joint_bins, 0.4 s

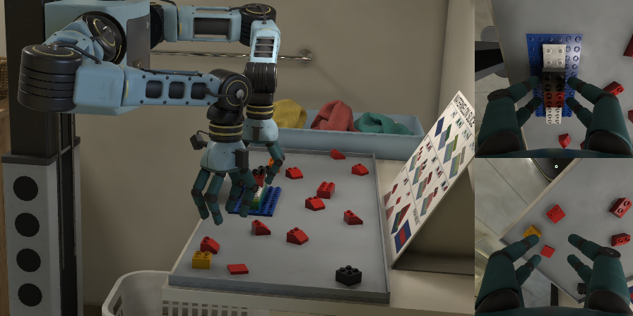R joints 36 87 -45 127 83 -84 -11, 361 -341 100, 0 0 -100, 64 77 1, 42, tips 18 -30 131, 19 29 131, -19 30 131, -19 -29 131. L joints 92 21 -107 107 -93 74 86, 382 15 66, 0 0 -100, 100 -2 0, 39, tips 18 27 130, 19 -28 131, -19 -28 131, -19 28 130. Torso joints 681. Base. Camera 553 -1675 559, -12 96 -26, 99 13 3

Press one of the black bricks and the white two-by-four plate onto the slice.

128 128 128 128 128 128 128 97 128 128 128 128 128 128 128 128 128 128 128 128 129 129 128 129 129 128 127 106 128 127 128 128 128 128 128 128 128 128 127 129 128 128 128 128
